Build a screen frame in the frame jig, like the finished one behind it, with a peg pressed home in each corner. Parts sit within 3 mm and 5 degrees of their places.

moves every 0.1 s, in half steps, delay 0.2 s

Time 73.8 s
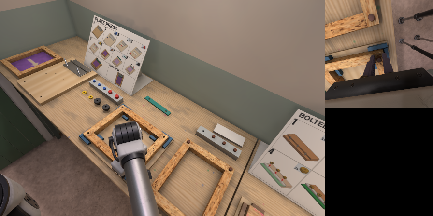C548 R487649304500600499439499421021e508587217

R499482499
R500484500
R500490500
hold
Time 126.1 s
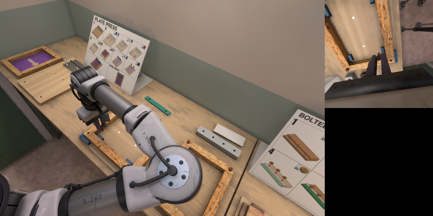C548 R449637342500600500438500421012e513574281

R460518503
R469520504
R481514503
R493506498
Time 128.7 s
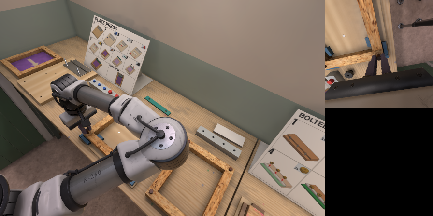C548 R437646343500600500438500421012e510575291

R499510496
hold
hold
hold
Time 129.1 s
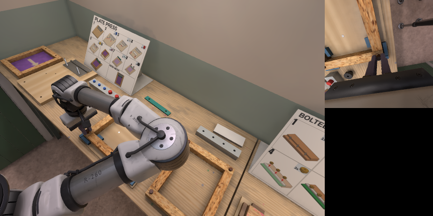C548 R437647343500600501438500421013e510575291

hold
hold
R499504499
R500502500497500500514
R500500500497500500508
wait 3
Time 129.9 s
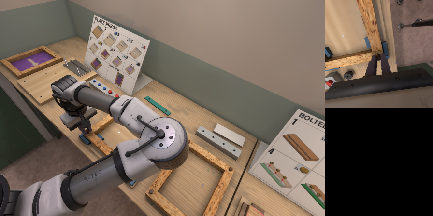C548 R437647343500600499438500421015e510575292

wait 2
R499496501
R499490501
R499490501
R500492500
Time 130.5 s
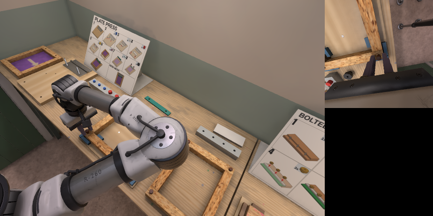C548 R437647343500600499438499421021e510575292

hold
hold
R500500500500500500479
hold
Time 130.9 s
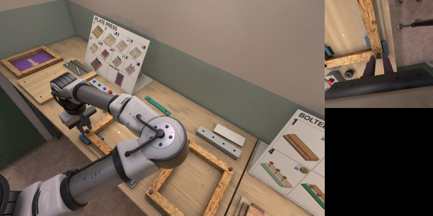C548 R437645343500600499438499421021e510574292

hold
hold
hold
hold
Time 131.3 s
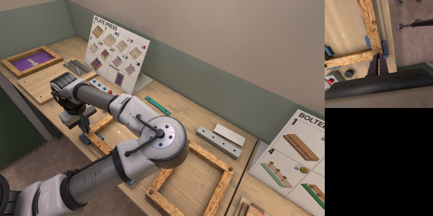C548 R437645343500600499438499421000e510574292

R500504500
R500508500
R500514500
R500520500
R500522500
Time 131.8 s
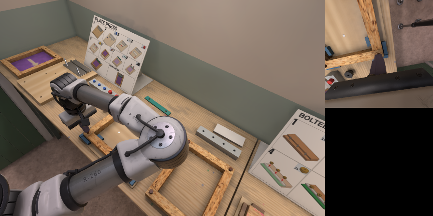C548 R437646343500600499438500421000e510575292

R500524500
R500522500
R499520499
R499522499
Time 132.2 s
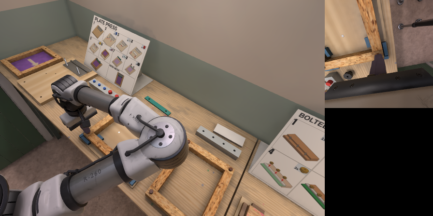C548 R437648343500600499438500421000e510575292

R500526500
R500528500
hold
R500530500
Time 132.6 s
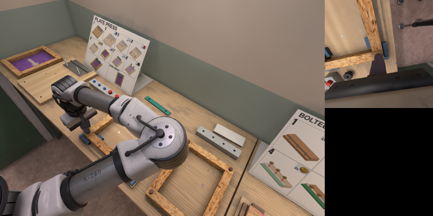C548 R437648343500600500438500421000e510575292

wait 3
R499522499
R499514499
R500508500
R500502500500500500521
hold
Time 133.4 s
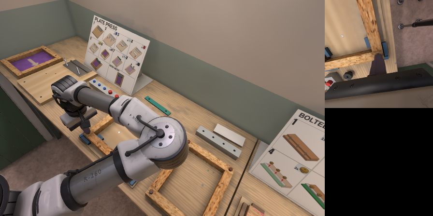C548 R437648343500600499438500421000e510575292

R500502500
hold
hold
hold
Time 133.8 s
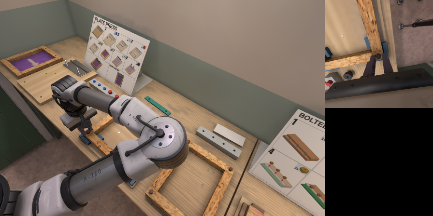C548 R437648343501600500438500421021e510575292

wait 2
R500506500
R500512500
R500510500
hold
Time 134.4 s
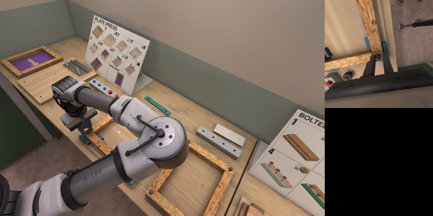C548 R437648343500600500438500421021e510575292

hold
R500502500500500500479
hold
hold
hold
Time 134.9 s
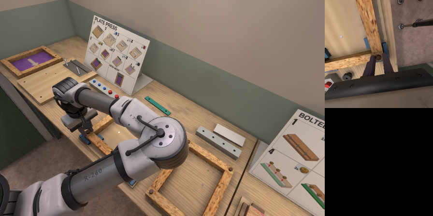C548 R437649343500600500438500421013e510576292

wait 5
R500498500
hold
R500496500
hold
hold
hold
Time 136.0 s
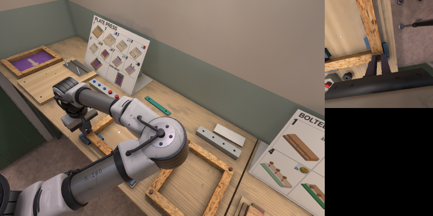C548 R437649343500600500438500421012e510576292

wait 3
R499500499
R499504499
hold
hold
R500502500499500501517
hold
hold
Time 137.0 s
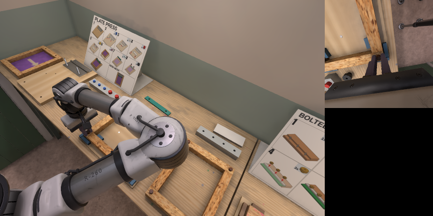C548 R437650343501600500438500421012e510576292

hold
hold
hold
hold
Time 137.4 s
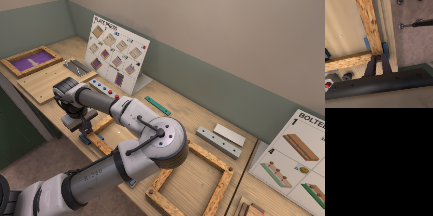C548 R437650343500600499438500421029e510576292

hold
R499480499500500500504
R499458499500500500511
R497440500e499488490
R499432501500500500511e504508499
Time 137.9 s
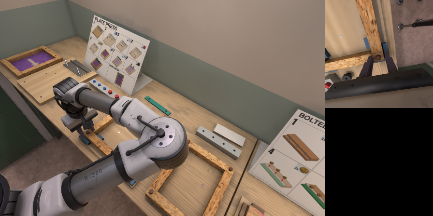C548 R437647343500600499438500421040e510574291

R501424510
R503420516500500500513
R506418522
R507416526500500500514
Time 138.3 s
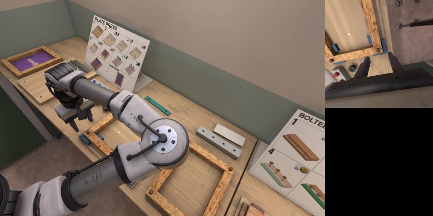C548 R437633344500600500438500421058e509573291

R509420532
R509426535500500500513
R508434533
R505440533500500500511
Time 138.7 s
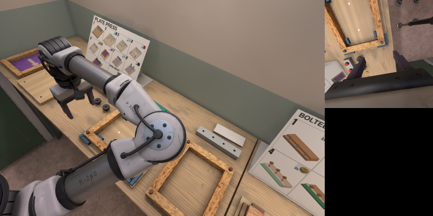C548 R438616350500600500438500421085e506567292

R504446531
R504450529500500500508
R503460524
R503470519
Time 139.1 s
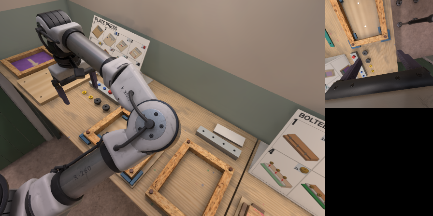C548 R439605356500600500438499421102e504563294

R502484511
hold
hold
hold
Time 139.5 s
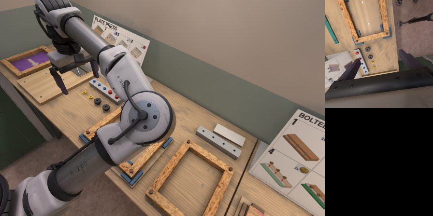C548 R440598360499600500438499421110e501561296

hold
hold
hold
hold
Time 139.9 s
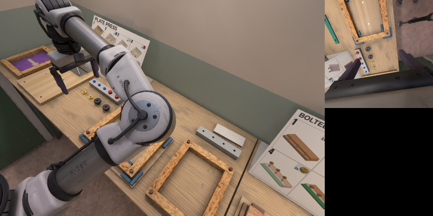C548 R440598360500600500438500421110e501561296

hold
hold
hold
hold
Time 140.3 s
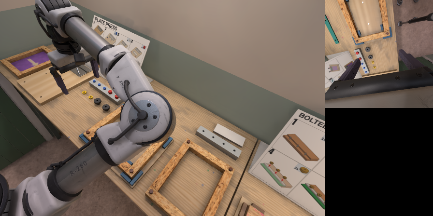C548 R440598360500600500438500421110e501561296

done
